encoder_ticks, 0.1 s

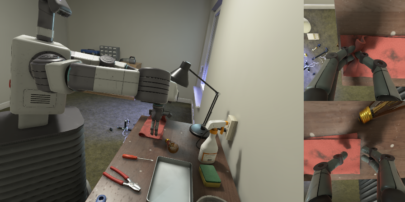R joints 105 49 -114 93 -88 70 -1, 552 -233 807, 0 0 -100, -71 -70 0, 33, tips 0 -25 145, 12 24 147, -12 24 146. L joints 95 -9 -115 27 -69 66 -104, 710 -74 799, 11 -9 -99, -74 -67 -2, 0, tips 0 9 146, 12 -5 147, -12 -6 147. Torso joints 205. Camera 49 -885 1297, 54 77 -35, 83 -54 9
3242,2606,755,3108,1046,2839,2031,33,0,-25,145,12,24,147,-12,24,146,3130,1951,735,2352,1264,2803,860,0,0,9,146,12,-5,147,-12,-6,147,205

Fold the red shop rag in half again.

3241,2605,757,3106,1046,2839,1982,32,0,-26,146,12,24,147,-12,24,147,3130,1950,735,2351,1264,2804,859,0,0,-21,127,12,21,133,-12,18,134,205
